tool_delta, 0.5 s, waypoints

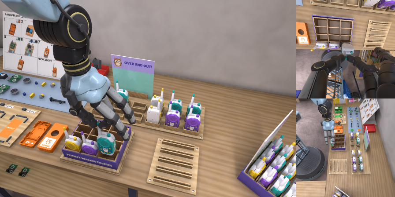R -132 445 385, 11 99 -5, 97 -12 -23, 2, tips 0 -14 175, 30 93 176, 0 12 178, -30 93 176. Camera 650, 2 67 74, 100 -3 0

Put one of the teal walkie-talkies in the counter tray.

R500497523500500500498t500512495i500500500m500480491r500500500
